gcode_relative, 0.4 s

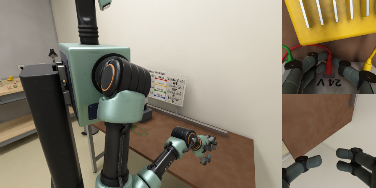R 472 -308 237, 78 -14 -61, 62 26 74, 22, tips 0 -20 130, 12 19 131, -12 20 131. L 359 671 56, 5 1 -100, -12 99 0, 7, tips 0 14 145, 12 -9 147, -12 -12 147. Base. Camera -76 -526 717, 51 77 -38, 84 -55 2

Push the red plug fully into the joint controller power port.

T2 G91 G1 X2.8 Y0.4 Z0.2 A-0.1 B0.1 C-0.7 S0.0
T2 M100 (thumb) 0.0 -11.2 -6.7
T2 M100 (index) 0.0 8.8 -5.0
T2 M100 (middle) 0.0 8.9 -4.5
